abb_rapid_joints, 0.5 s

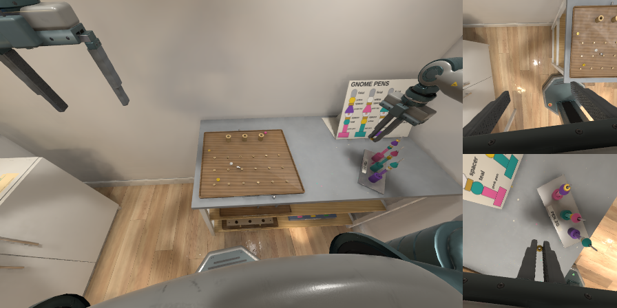R joints 86 87 -85 91 -90 91 -97, 463 -680 1000, 0 1 -100, -98 -18 0, 12. L joints 113 47 -80 110 -65 109 -111, 504 249 1249, 0 0 -100, 0 -100 0, 128. Torso joints 741. Base. Camera 129 -15 1459, 61 -11 -79, -18 -98 0
T_ROB_R: MoveAbsJ [86.2,87.4,-85.1,90.6,-89.8,90.9,-97.4], vmax, fine, tool0;
T_ROB_R: g_MoveTo 12.4;
T_ROB_L: MoveAbsJ [113.3,47.1,-79.9,109.8,-64.7,109.1,-111.5], vmax, fine, tool0;
T_ROB_L: g_MoveTo 128.0;
Set_torso [740.6];
Set_base [0.0,0.0,0.0];

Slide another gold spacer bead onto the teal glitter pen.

T_ROB_R: MoveAbsJ [85.7,94.0,-82.6,83.9,-90.0,93.0,-103.6], vmax, fine, tool0;
T_ROB_R: g_MoveTo 9.8;
T_ROB_L: MoveAbsJ [113.2,47.1,-79.9,109.7,-64.8,109.2,-111.6], vmax, fine, tool0;
Set_base [0.1,-0.2,0.0];
